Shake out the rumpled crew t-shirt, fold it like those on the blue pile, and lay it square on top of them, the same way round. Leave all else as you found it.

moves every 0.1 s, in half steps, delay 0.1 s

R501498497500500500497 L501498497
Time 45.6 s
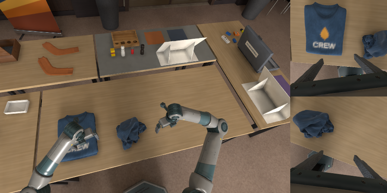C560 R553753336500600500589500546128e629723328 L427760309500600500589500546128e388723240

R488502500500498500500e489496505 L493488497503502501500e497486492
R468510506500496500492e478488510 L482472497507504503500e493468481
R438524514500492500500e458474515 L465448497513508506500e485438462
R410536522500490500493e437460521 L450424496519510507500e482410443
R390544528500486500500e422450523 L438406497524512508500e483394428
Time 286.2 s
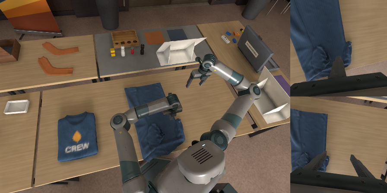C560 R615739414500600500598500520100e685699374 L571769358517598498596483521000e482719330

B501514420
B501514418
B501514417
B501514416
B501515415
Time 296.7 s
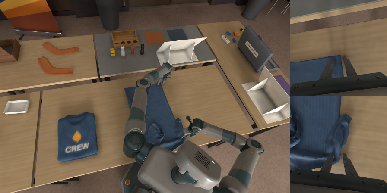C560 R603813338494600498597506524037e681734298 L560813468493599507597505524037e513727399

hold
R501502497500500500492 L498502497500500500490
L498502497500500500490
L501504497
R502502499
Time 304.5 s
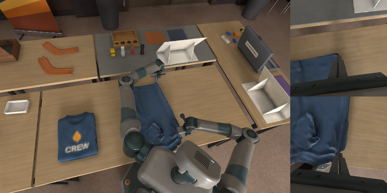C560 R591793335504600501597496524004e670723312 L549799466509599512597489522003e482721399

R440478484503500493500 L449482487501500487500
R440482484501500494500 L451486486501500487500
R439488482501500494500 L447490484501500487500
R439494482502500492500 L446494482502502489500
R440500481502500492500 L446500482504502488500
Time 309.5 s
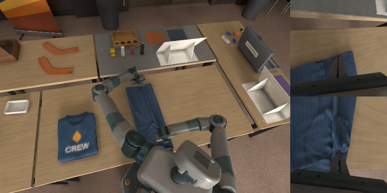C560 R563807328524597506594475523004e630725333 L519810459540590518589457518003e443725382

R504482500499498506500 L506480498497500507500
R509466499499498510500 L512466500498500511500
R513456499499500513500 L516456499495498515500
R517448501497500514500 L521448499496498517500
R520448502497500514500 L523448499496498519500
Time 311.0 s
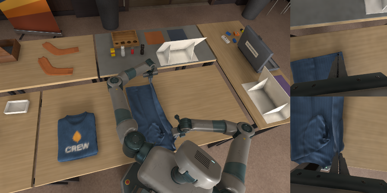C560 R581793333500600500597500524004e663718318 L535796462512599511597486522003e466719395

L529494505
R509502499 L509494499
R481490493 L485496495
R461484487 L466498491502500499500
R450488485501500494500 L457502489503500493500
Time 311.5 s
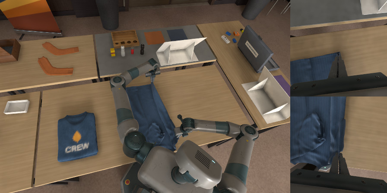C560 R585795334500600500597500524004e668718315 L538795463511599512597487522003e470719396

R447498484504500491500 L455508489503500486500
R449506483503500486500 L455512489503502482500
R450510485505500485500 L455516489503502479500
R450514485504500483500 L455518489505502478500
R452518483505500482500 L456522487505502478500
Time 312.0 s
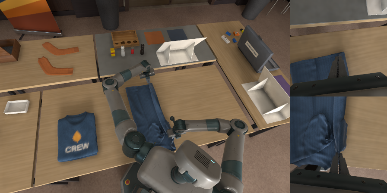C560 R575795331508600502597492524004e655718323 L530798461521597513595477521003e459720392

R455526486505500482500 L460526490506502480500
R460532490505500485500 L466534491505502482500
R466538491503500486500 L470540491505502482500
R469540492504500488500 L473544491504502483500
R473536491504500488500 L477538491503500486500
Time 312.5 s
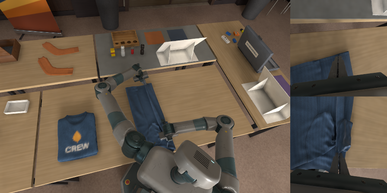C560 R566801329519598505595481524004e639721331 L522805460533593516591464519003e447723385

R477528493 L480530494502500489500
R485516495 L487516494503500493500
R492508495
R498502497
hold
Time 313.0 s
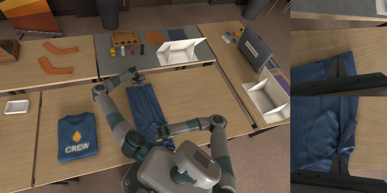C560 R562806328523597506594476523004e630724333 L519810459539590517589458518003e443725382

hold
hold
R501498497501500497500
R501498497
L501498497
hold
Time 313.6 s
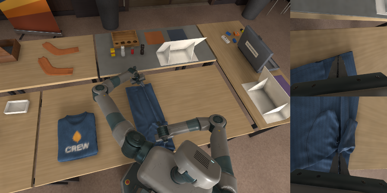C560 R562806328524597506594476523004e629724333 L519810459539590518589458518003e443725382

hold
R501504497 L500498496
R498508497 L500500496
R498514497 L497500495
R498514497 L497502495
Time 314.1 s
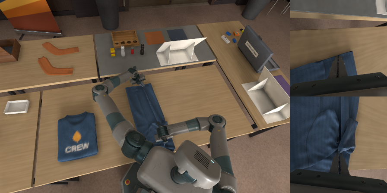C560 R562807328524597506594475523004e629725333 L519810459539590518589458518003e443725382

hold
R499504498501500502514 L501498497500500500514
R501502497500500500510 L501498497500500500511
R501500497
hold
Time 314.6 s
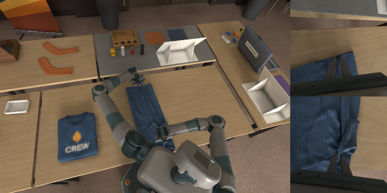C560 R562809328524597506594475523014e629726333 L519811459539590517589458518017e442725382

R501498497500500500512 L501496497500500500509
R498494497 L497492495e502496503
R496488498501500502510 L491488494500500500517e494488499
R495480496 L483482492
R492470495500500500504 L476476492500500500504
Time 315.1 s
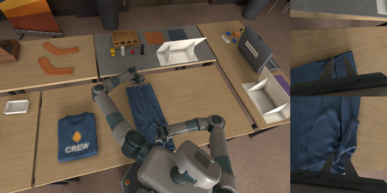C560 R561808328524597506594476523036e628726333 L518810458539590517589458518036e442725382

R492454495 L473462491
R495444496e499474506 L472452489
R498454497 L479458492
R500470496
hold
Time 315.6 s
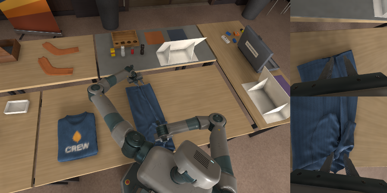C560 R560800328524597506594476523040e628722334 L513803457539590517589458518040e437720379

hold
hold
hold
R502482499500500507505 L501476497500500500505
R504462500497498514504 L501454494
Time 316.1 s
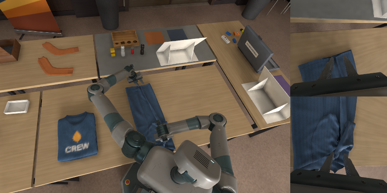C560 R560798328524597506594476523043e628721334 L513803457539590517589458518040e437720379

R509438504495498522500 L498424485
R512424507494498528503 L495404470501502502510
R513430513496500524500 L486398448499508510500
R515446519496500517500 L475404428496514517508
R514460522496500509500 L472410411493516523500
